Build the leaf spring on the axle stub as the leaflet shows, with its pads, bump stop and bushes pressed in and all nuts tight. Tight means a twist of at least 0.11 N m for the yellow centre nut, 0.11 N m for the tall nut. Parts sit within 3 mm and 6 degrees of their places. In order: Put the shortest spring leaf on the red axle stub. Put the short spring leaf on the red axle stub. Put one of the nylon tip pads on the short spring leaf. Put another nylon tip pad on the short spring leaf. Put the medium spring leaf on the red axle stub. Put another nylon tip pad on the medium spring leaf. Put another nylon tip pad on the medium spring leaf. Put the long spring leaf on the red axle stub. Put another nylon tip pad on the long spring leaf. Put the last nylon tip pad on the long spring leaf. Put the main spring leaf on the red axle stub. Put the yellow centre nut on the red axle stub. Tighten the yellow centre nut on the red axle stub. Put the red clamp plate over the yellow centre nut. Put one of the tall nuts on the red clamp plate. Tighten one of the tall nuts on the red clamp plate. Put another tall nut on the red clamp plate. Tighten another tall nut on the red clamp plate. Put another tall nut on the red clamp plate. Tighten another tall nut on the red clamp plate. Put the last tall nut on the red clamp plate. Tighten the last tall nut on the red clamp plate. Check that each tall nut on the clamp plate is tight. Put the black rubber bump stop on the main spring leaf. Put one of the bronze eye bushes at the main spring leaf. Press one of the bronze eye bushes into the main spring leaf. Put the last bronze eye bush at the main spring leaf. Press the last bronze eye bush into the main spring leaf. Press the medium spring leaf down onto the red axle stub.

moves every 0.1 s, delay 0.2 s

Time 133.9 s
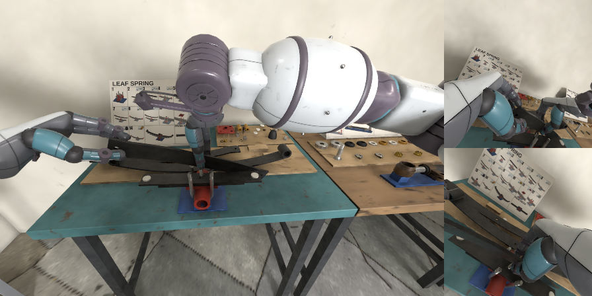C531 R481565345501600494490506599003t522544652i529566653m504570653e598526319 L441544327584545530523521405026t521465653i530419654m506420654e343474204 E496531

Lm500505500
Lt500497500i500504500m500505500
Lt500497500i500504500m500505500
Lt500497500i500504500m500505500
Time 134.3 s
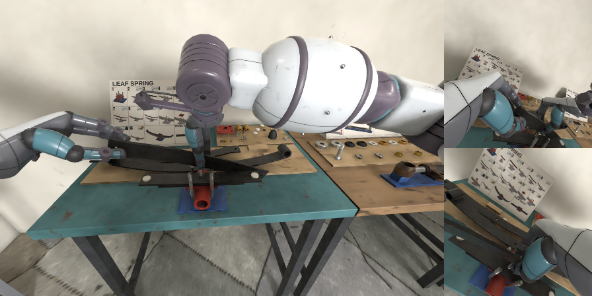C531 R481565345501600494490506599003t522544652i529566653m504570653e598526319 L441544327584545530523521405018t522462653i530423654m506425655e343474204 E496531

Lt500497500i500504500m500505500
Lt500497500i500504500m500505500
Rt505522491i500494497 Lt500497500i500504500m500505500
Lt499496500i500504500
